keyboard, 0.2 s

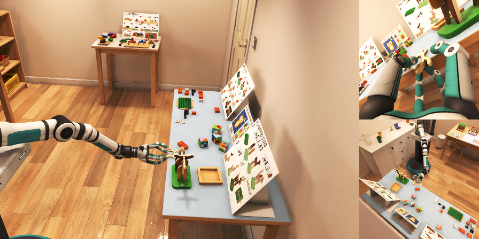R -35 1043 1320, 100 0 -4, 0 100 0, 26, tips 0 -19 147, 48 -16 147, 13 18 147, -13 18 146, -48 -16 147. Base. Camera 1048, 3 52 85, 100 -5 0

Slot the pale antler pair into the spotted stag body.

> x17 thumb 0 12 -1 middle -4 -6 0 ring 4 -6 0
